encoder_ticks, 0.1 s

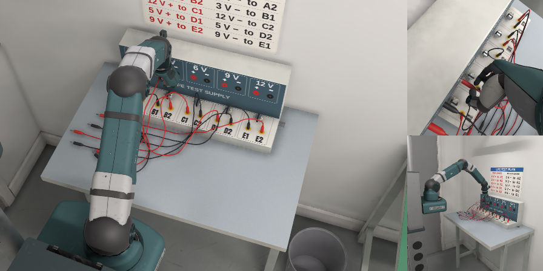R joints -13 53 75 42 107, 698 173 146, 18 63 -76, 5 -77 -63, 5, tips 18 32 107, 18 60 108, 7 45 62. Torso joints 706. Base. Camera -316 -374 1517, 52 20 -83, 36 -93 0
1903,2654,2901,2525,3264,5,18,32,107,18,60,108,7,45,62,706,0,0,2048

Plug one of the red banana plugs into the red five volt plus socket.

1902,2651,2904,2524,3264,2,17,32,106,18,55,108,7,44,74,706,0,0,2048
